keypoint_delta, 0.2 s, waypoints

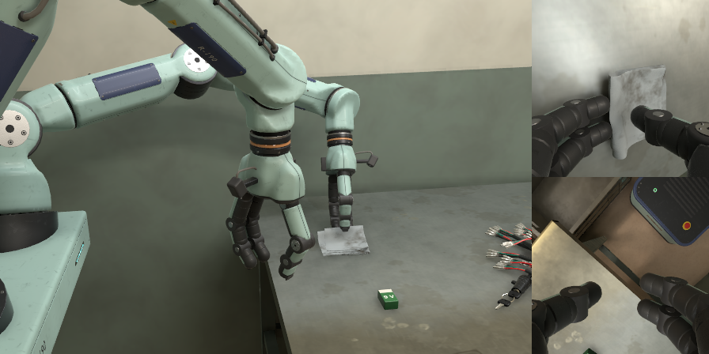R -4 433 869, -2 100 2, -73 -3 69, 39, tips 0 -32 177, 15 30 178, -15 30 178. L 162 568 1315, 0 89 -45, 0 -45 -89, 20, tips 0 22 176, 15 -20 178, -15 -20 177. Camera 606, -1 32 95, 100 3 0

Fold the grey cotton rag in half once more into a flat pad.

R500500500497500503503500497t500501500i500499500m500500500 L499492508501488478501510522t500512501i500487500m500488500
